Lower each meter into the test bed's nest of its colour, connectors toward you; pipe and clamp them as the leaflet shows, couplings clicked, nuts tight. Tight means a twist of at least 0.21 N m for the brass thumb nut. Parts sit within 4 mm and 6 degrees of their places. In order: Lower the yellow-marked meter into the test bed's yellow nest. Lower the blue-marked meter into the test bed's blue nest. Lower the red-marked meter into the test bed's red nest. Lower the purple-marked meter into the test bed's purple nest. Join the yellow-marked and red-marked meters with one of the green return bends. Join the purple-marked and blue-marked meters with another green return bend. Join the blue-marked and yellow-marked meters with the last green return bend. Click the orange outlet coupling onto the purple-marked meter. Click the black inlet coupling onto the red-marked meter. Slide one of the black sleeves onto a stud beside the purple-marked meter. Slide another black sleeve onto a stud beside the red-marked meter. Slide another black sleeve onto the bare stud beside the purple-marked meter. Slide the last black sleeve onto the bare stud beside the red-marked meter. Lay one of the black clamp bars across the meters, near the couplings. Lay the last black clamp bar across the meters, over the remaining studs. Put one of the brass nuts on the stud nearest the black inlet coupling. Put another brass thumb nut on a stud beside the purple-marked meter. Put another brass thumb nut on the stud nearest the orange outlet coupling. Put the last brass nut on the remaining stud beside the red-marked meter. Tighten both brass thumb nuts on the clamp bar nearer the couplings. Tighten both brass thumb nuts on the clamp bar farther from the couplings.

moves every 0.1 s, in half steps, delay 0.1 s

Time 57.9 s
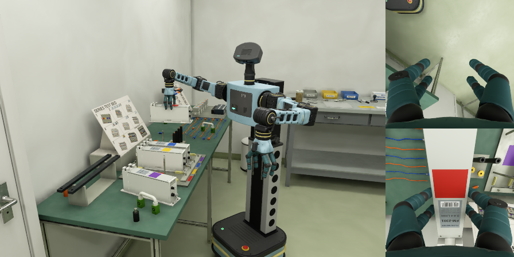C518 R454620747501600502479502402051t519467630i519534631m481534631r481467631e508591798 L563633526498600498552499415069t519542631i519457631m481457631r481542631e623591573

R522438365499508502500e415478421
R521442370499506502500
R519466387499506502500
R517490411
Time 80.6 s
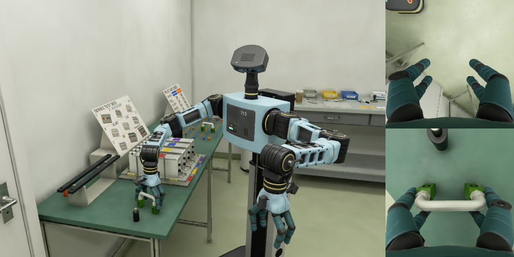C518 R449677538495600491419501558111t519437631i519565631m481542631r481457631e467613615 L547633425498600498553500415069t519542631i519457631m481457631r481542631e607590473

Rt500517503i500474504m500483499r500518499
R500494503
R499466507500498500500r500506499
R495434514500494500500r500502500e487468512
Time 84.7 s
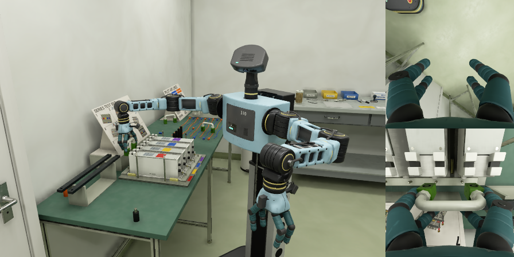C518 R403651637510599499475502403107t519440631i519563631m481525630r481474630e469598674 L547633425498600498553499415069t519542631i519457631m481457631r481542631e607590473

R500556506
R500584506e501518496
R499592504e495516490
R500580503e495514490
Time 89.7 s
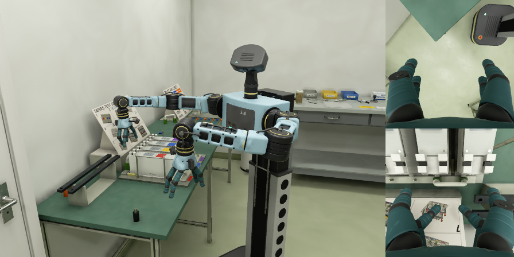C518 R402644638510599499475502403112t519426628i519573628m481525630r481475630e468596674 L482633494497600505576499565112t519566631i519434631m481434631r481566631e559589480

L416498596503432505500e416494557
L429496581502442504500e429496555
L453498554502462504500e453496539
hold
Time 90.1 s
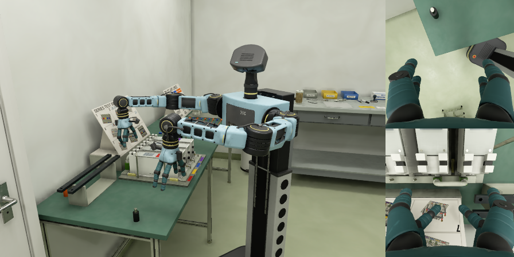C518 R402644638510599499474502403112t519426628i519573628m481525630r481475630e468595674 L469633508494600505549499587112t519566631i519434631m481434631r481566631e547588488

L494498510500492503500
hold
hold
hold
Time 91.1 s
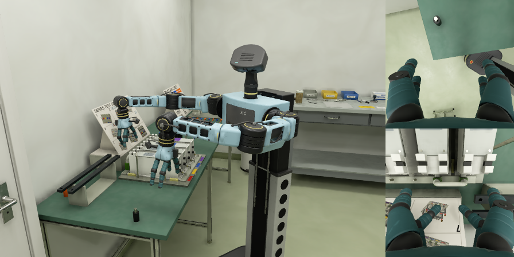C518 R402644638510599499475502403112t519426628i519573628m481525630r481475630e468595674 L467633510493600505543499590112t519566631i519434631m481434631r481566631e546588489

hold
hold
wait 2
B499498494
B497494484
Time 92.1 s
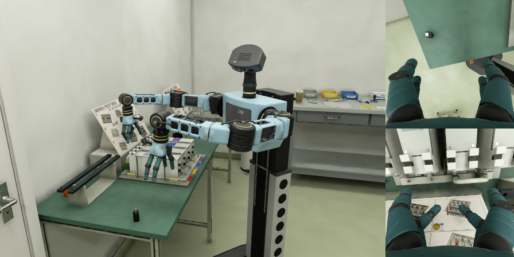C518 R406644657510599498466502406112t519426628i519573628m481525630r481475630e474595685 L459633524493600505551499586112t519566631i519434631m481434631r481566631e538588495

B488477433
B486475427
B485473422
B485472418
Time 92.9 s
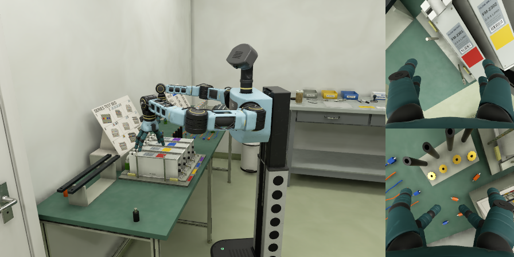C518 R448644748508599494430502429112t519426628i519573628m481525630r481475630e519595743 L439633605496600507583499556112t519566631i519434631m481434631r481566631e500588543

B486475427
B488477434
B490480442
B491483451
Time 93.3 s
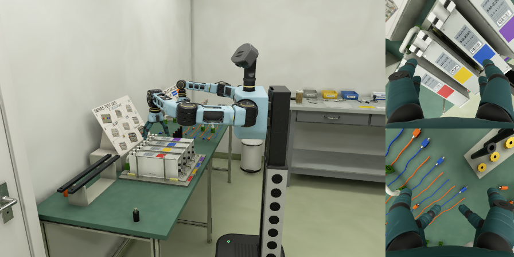C518 R480644782507599492417501445112t519426628i519573628m481525630r481475630e550595763 L443633643497600508592499539112t519566631i519434631m481434631r481566631e490588572

B493487461
B495490473
B498495485
B500497493
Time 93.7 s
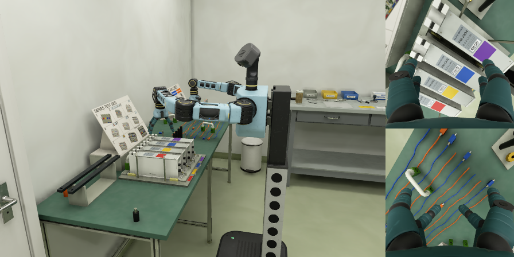C518 R499644796506599492412501453112t519426628i519573628m481525630r481475630e569595771 L448633662498600508596499529112t519566631i519434631m481434631r481566631e486588588

B501497491
B503493481
B505489469
B506485457
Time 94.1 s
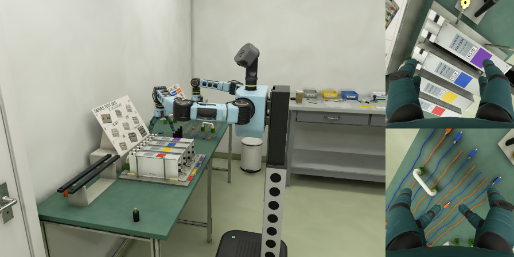C518 R504644800506600492410502457112t519426628i519573628m481525630r481475630e574595773 L448633668499600509597499525112t519566631i519434631m481434631r481566631e485588594

B507481448
B508478439
B509475432
B510473425
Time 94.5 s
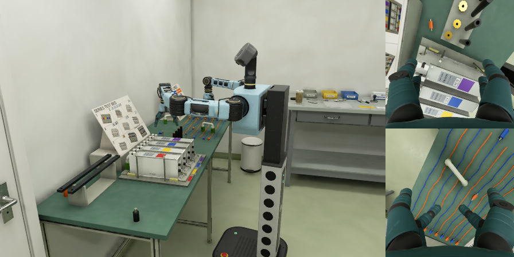C518 R534644823504599491403502474112t519426628i519573628m481525630r481475630e598595784 L455633704500600509600499507112t519566631i519434631m481434631r481566631e477588625

B510471421
B510470418
B510470416
B511470416
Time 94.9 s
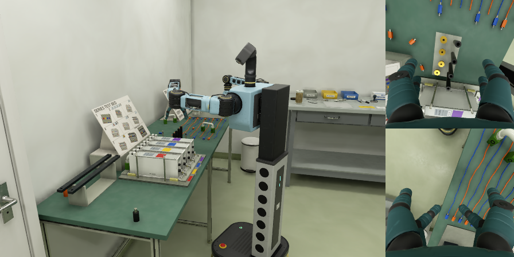C518 R571644842502599490400502494112t519426628i519573628m481525630r481475630e622595790 L469633741502600508599499487112t519566631i519434631m481434631r481566631e475588654

B510471419
B510472423
B509474429
R500496494 B509477435
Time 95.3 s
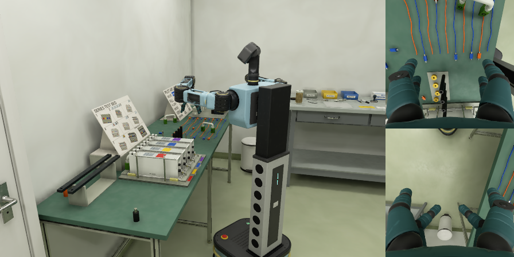C518 R621644853500599490402502519112t519426628i519573628m481525630r481475630e662595789 L497633781504600508593499462112t519566631i519434631m481434631r481566631e482588700

B507480444
B506483453
B505487463
B504491474
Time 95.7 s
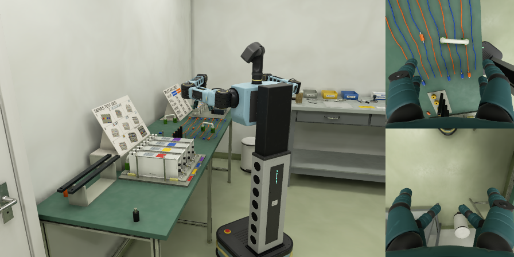C518 R650644854498599490406501533112t519426628i519573628m481525630r481475630e681595785 L517633800505600507586499450112t519566631i519434631m481434631r481566631e490588722

B502495486
hold
hold
hold
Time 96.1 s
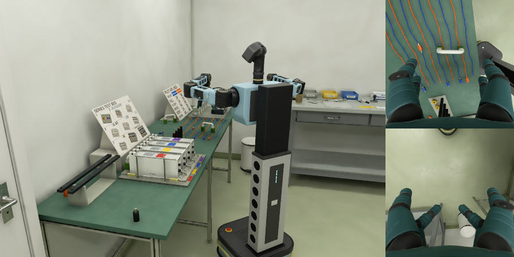C518 R655644854498599490406502535112t519426628i519573628m481525630r481475630e684595784 L521633803505600507585499448112t519566631i519434631m481434631r481566631e492588726

hold
hold
L501530498
L500562497
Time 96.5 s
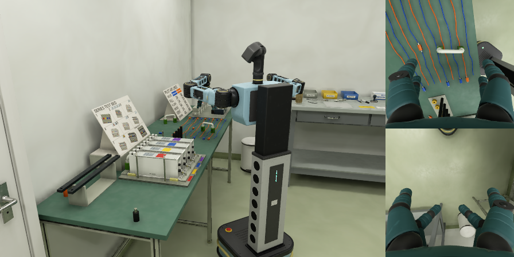C518 R655644854498599490406502535112t519426628i519573628m481525630r481475630e684595784 L521633803505600507585499448112t519566631i519434631m481434631r481566631e492588726

L501598496
L501616496
L503624497
L503624497e506550500
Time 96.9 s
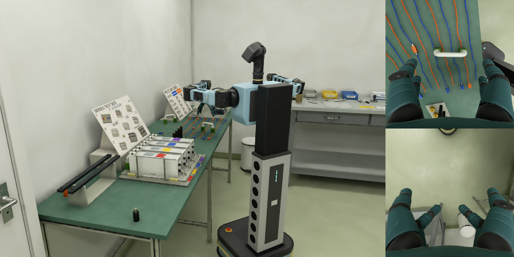C518 R655644854498599490406502535112t519426628i519573628m481525630r481475630e684595784 L521647803505600507585499448112t519566631i519434631m481434631r481566631e492594726

L503616497
L503606497
L501594496
L500582497
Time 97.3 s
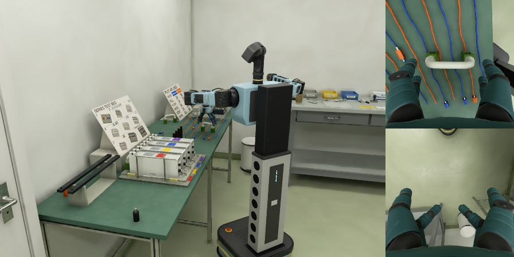C518 R655644854498599490406502535112t519426628i519573628m481525630r481475630e684595784 L521665803505600506585499448112t519566631i519434631m481434631r481566631e493601726

L500556497
L500530497
hold
hold
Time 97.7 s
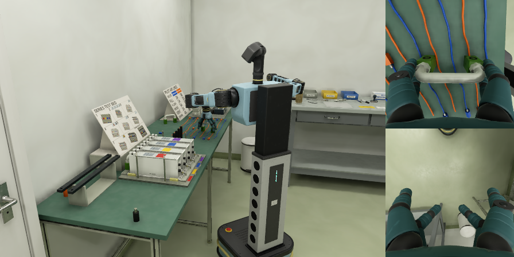C518 R655644854498599490406502535112t519426628i519573628m481525630r481475630e684595784 L522674803505600507585499448112t519566631i519434631m481434631r481566631e495606727

hold
Lt500494500i500506500m500506500r500494500
Lt500488500i500512500m500512500r500488500
Lt500492500i500512500r500488500
Lt500503500i500499500m500510499r500489499
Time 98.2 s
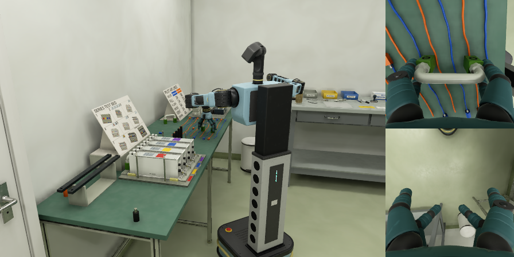C518 R655644854498599490406502535112t519426628i519573628m481525630r481475630e684595784 L522675803505600507585499448109t519561630i519436630m481441632r481559632e495607726

Lt500504501m500510500r500489500
Lm500511500r500489500
Li500500501m500512500r500488500
Lm500511500r500490500
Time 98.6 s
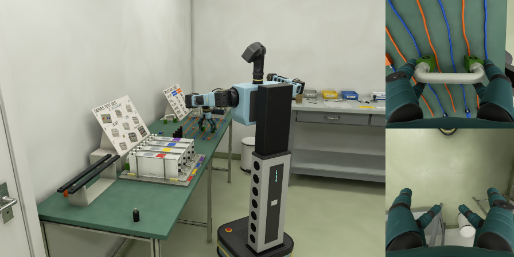C518 R655644854498599490406502535112t519426628i519573628m481525630r481475630e684595784 L522674803505600507585499448112t519565631i519435630m481453631r481546631e495607726

Lt500493502i500511503m500505500r500495500
Lt500494500i500507501m500504500r500496500
Lt500492501m500501500r500499500
Lt500495502i500510503m500509499r500491499
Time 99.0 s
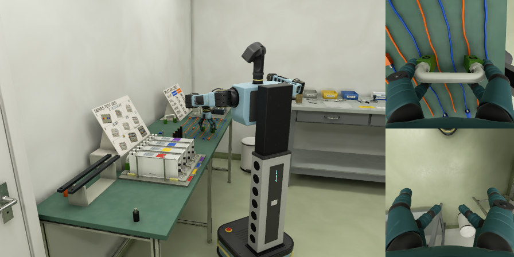C518 R655644854498599490406502535112t519426628i519573628m481525630r481475630e684595784 L522674803505600507585499448110t519563631i519437631m481460631r481539631e495607726

Lt500490504i500520505m500517498r500483498
Lt500487504i500525506m500520497r500479497
L498496496r500485497
L492472488501504498500t500483502i500526503m500511497r500489497
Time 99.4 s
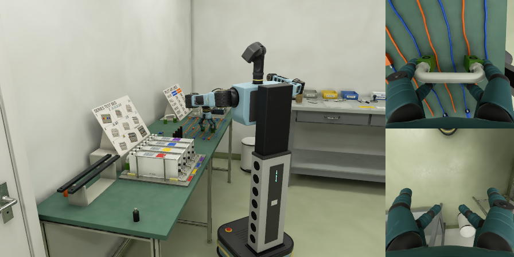C518 R655644854498599490406502535112t519426628i519573628m481525630r481475630e684595784 L522674803505600507585499448108t519563632i519438631m481473630r481526630e495607726

L480444477500506500500
L457430449500514500500r500497499
L434432421500522500500e429462430
L416442398500530500500
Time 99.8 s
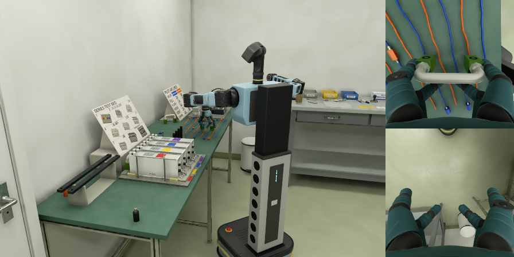C518 R655644854498599490406502535112t519426628i519573628m481525630r481475630e684595784 L519668801505600507584499445107t519561631i519438631m481483627r481516627e491604723

L406446386498534499500
L403452381498534499500
L403454381498534499500
L401454382497534500500
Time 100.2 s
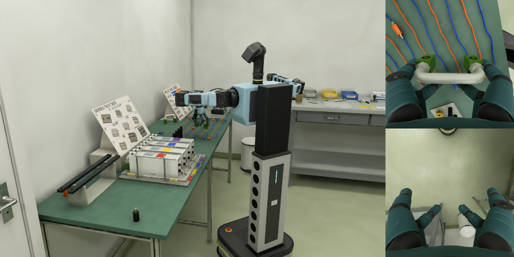C518 R655644854498599490406502535112t519426628i519573628m481525630r481475630e684595784 L504659783507600507572500431107t519561631i519438631m481484627r481516627e475598702

L401456382497534500500
L401454382497536500500
L401452382497536500500
L401452382497536500500
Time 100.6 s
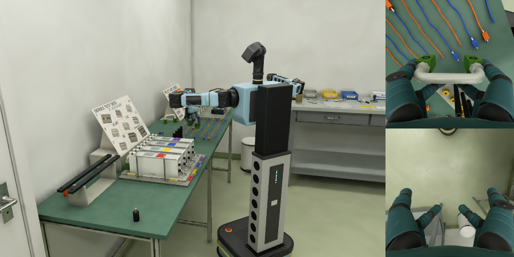C518 R655644854498599490406502535112t519426628i519573628m481525630r481475630e684595784 L490652765508600506558500419107t519561631i519438631m481484627r481516627e470596682

L403452381497534500500
L403454381497534500500
L401454382497534500500
L401454382497534500500
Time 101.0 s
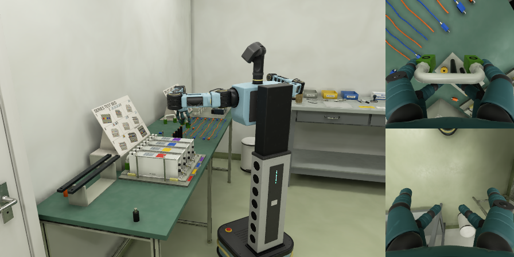C518 R655644854498599490406502535112t519426628i519573628m481525630r481475630e684595784 L475645747508600504542500409107t519561631i519438631m481484627r481516627e471594664

L401452382498534499500
L401454382498534499500
L401454382498534499500
L401454382497534500500
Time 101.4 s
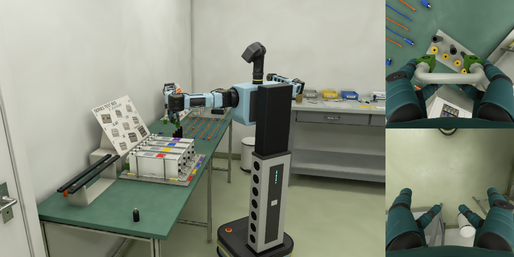C518 R654644854498599490406502535112t519426628i519573628m481525630r481475630e684595784 L462638732509600503527500404107t519561631i519438631m481484627r481516627e473592653

L403454383497536500500
L403454383499536502500
L403456383499536502500
Re497500500 L403462381499534502500e510504479
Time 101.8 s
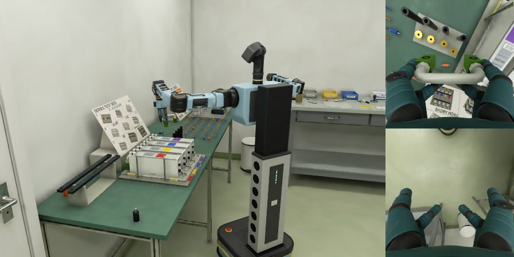C518 R654644854498599490406502535112t519426628i519573628m481525630r481475630e684595784 L445631712510600501506500400107t519561631i519438631m481484627r481516627e478591644

L401474379499534502500
L401494379499534502500
L404520382497534500500
L415556397497530500500
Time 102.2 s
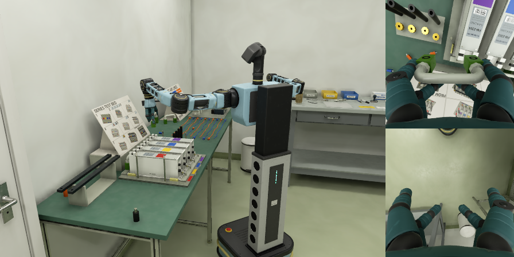C518 R654644853498599490406502535112t519426628i519573628m481525630r481475630e684595784 L430627694510600499488501401107t519561631i519438631m481484627r481516627e479592642

L432590414499526502500
L452608440497518503500
L472606462
L489578480
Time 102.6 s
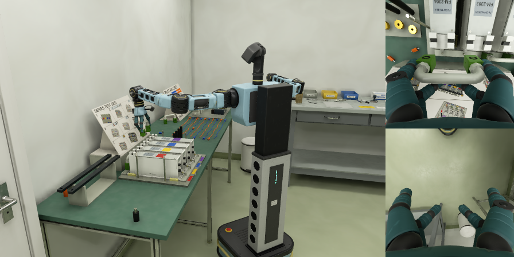C518 R654644853498599490406502535112t519426628i519573628m481525630r481475630e684595785 L420638682510599498476500403107t519561631i519438631m481484627r481516627e479592642

L496544489
hold
hold
hold
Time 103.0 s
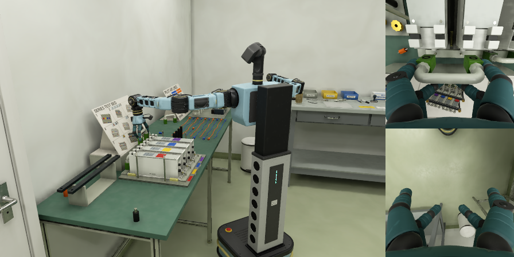C518 R654644853498599490406502535112t519426628i519573628m481525630r481475630e684595784 L418648680509600497474499404107t519561631i519438631m481484627r481516627e479592641

hold
hold
L503498500
L504498501
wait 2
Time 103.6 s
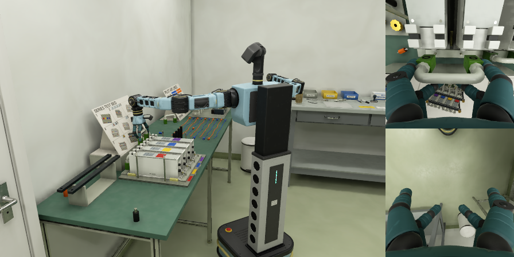C518 R654644853498599490406502535112t519426628i519573628m481525630r481475630e684595784 L418648680509600497474499404107t519561631i519438631m481484627r481516627e479592641

L503498500
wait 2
L500526503502500501500
L499556507503502503500
L499584507
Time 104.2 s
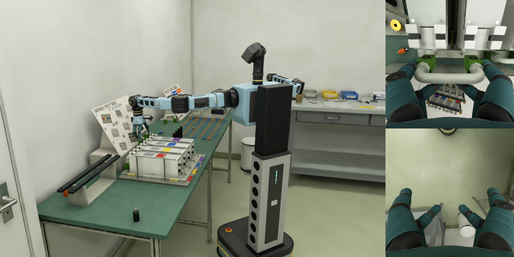C518 R654644853498599490406502535112t519426628i519573628m481525630r481475630e684595784 L418651681508600497474499404107t519561631i519438631m481484627r481516627e479592642

L500592503
L501580498
L503560497
L501536498
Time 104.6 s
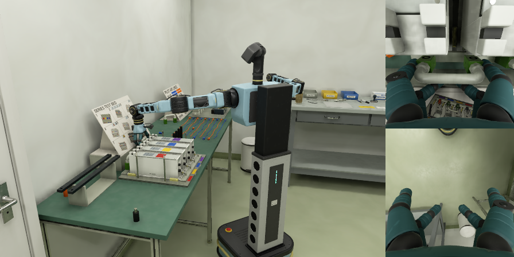C518 R654644853498599490406502535112t519426628i519573628m481525630r481475630e684595784 L418664681508600498473500404107t519561631i519438631m481484627r481516627e478594643

hold
hold
hold
hold
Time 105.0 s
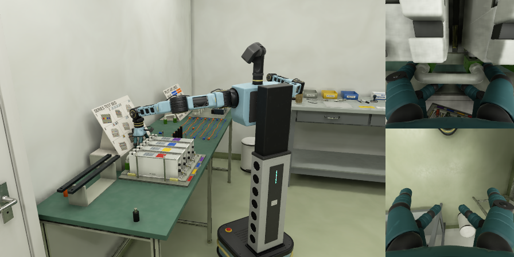C518 R654644853498599490406502535112t519426628i519573628m481525630r481475630e684595784 L418667681508600498473500404107t519561631i519438631m481484627r481516627e477594644

L503508497
L504516498
L504518498
hold
L501504498
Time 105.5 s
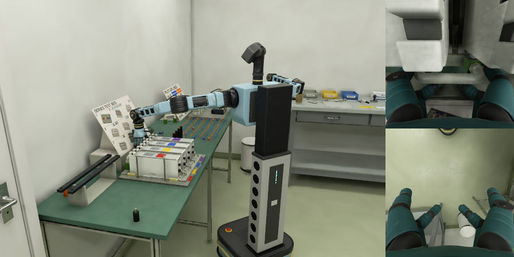C518 R654644853498599490406502535112t519426628i519573628m481525630r481475630e684595784 L418669681508600498473500404107t519561631i519438631m481484627r481516627e477594644

hold
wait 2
Lt500506499i500495499m500500501
Li500493498
Lt500507498i500492497
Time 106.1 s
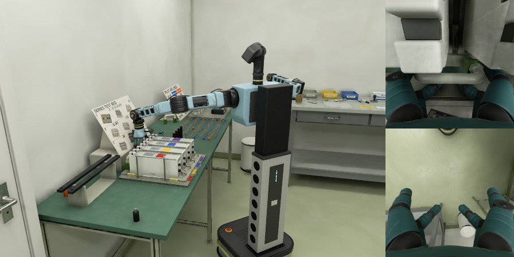C518 R654644854498599490406502535112t519426628i519573628m481525630r481475630e684595785 L418669681508600498473500404112t519565630i519435630m481484628r481516627e477594645

Lt500507498i500492497
Li500496499
Lt500504499i500499500
Lt500503500i500500501
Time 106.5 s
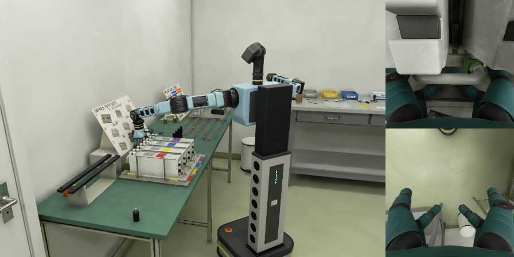C518 R654644853498599490406502535112t519426628i519573628m481525630r481475630e684595784 L418669681508600498473500404112t519573628i519429628m481484628r481516627e477594644

Lt500502499i500499500
Lt500501500
Li500498500
hold
Li500499500
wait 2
L503470500
L503440503
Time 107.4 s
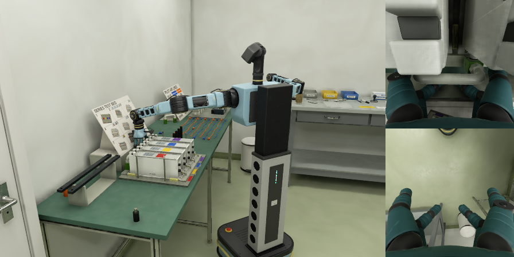C518 R654644853498599490406502535112t519426628i519573628m481525630r481475630e684595784 L418669681508600498473500404112t519574628i519427628m481484628r481516627e477594644

L508408515500504503500
L515394529502510504500
L525398556502522504500
L532408579503530505500
